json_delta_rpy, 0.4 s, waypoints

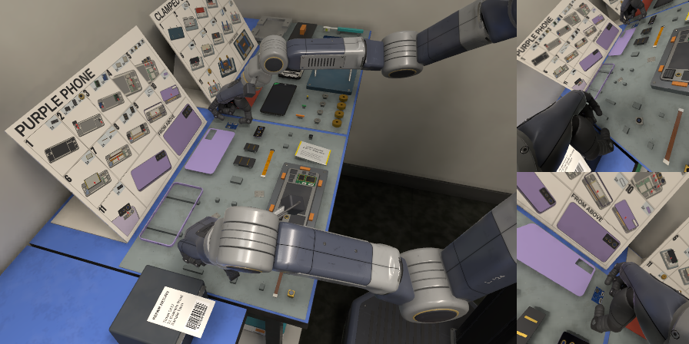R 679 -218 13, 0 0 -100, 100 1 0, 26, tips 16 19 106, 17 75 107, 6 44 75, -10 40 66, -21 39 60. L 531 232 68, 1 0 -100, -84 54 0, 15, tips 17 -26 106, 17 -68 108, 7 -44 74, -10 -40 66, -22 -39 59. Base. Camera 346 537 636, 23 -67 -71, -95 -30 -3

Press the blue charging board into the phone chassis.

{"right": {"position": {"x": -0.1, "y": 0.0, "z": -1.8}, "rotation": {"roll": 0.0, "pitch": -0.1, "yaw": 0.0}, "thumb": {"thumb_x": -0.1, "thumb_y": -0.7, "thumb_z": 0.3}, "index": {"index_x": 0.0, "index_y": 0.1, "index_z": 0.0}, "middle": {"middle_x": -0.1, "middle_y": 0.0, "middle_z": 0.2}, "ring": {"ring_x": -0.7, "ring_y": -0.1, "ring_z": -0.2}, "little": {"little_x": 0.0, "little_y": 0.0, "little_z": -0.5}}, "left": {"position": {"x": -0.4, "y": -0.4, "z": -0.3}, "rotation": {"roll": 0.0, "pitch": 0.1, "yaw": 0.2}, "thumb": {"thumb_x": -0.1, "thumb_y": 0.2, "thumb_z": 0.0}, "index": {"index_x": -0.3, "index_y": 0.0, "index_z": -0.1}, "middle": {"middle_x": 0.0, "middle_y": 0.0, "middle_z": 0.1}, "ring": {"ring_x": 0.0, "ring_y": 0.0, "ring_z": 0.1}, "little": {"little_x": 0.4, "little_y": 0.0, "little_z": -0.4}}, "base": {"forward": 0.1, "left": 0.1, "turn_left": 0.0}}
